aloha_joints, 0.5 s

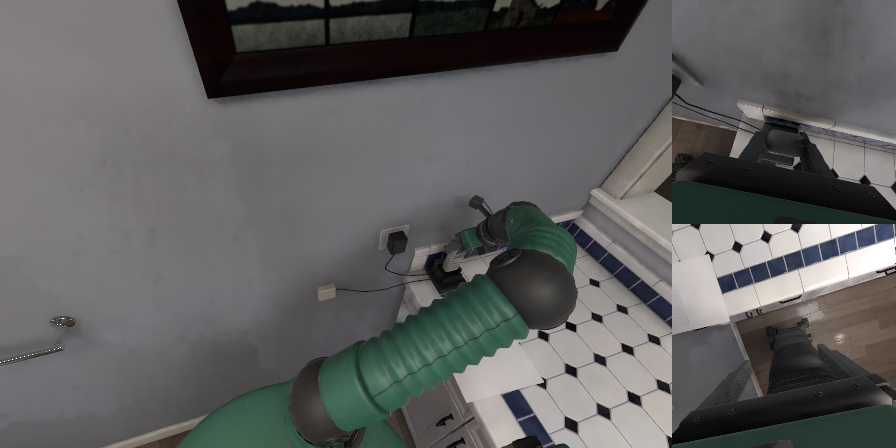R joints -36 3 5 120 0 57 42, 311 23 239, 0 0 -100, 0 -100 0, 110. L joints -1 50 -43 83 9 44 61, 514 541 156, -2 46 -89, 100 6 0, 47. Torso joints 745. Base. Head 77 46. Camera 51 81 820, 15 68 -72, 98 -22 0
[-0.019, 0.869, -0.747, 1.446, 0.150, 0.772, 1.073, 0.42, -0.628, 0.053, 0.096, 2.090, -0.008, 0.999, 0.727, 1.00, 0.745, 0.000, 0.000, 0.000, 1.349, 0.800]

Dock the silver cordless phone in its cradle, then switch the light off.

[-0.012, 0.887, -0.739, 1.448, 0.157, 0.752, 1.075, 0.33, -0.628, 0.053, 0.096, 2.091, -0.008, 0.998, 0.727, 1.00, 0.745, 0.000, 0.000, 0.000, 1.349, 0.800]
